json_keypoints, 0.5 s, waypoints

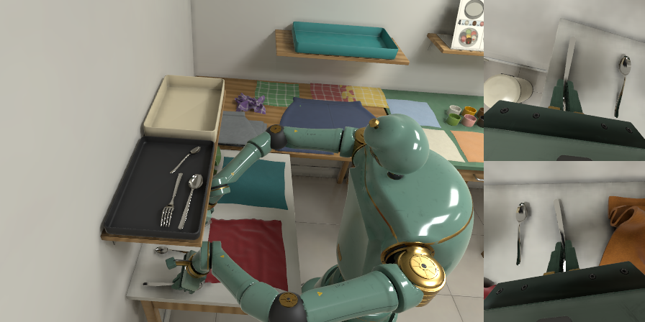R 699 -80 28, 51 15 -85, 27 -96 0, 6. L 695 150 27, 53 0 -85, 1 -100 0, 6. Base. Camera 519 647 1028, 0 -74 -68, -100 -5 5
{"right": {"points": [637.9, -97.4, 129.4, 695.8, -67.5, 27.8, 702.8, -92.5, 27.7]}, "left": {"points": [631.7, 149.3, 129.1, 695.1, 136.6, 27.1, 694.9, 162.7, 27.1]}, "base": [0.0, 0.0, 0.000]}

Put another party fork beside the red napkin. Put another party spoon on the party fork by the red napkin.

{"right": {"points": [542.2, -104.5, 169.7, 582.7, -53.2, 68.2, 599.5, -72.9, 68.3]}, "left": {"points": [532.4, 191.6, 173.6, 582.0, 149.4, 72.0, 594.6, 172.1, 72.1]}, "base": [0.2, 0.0, 0.000]}
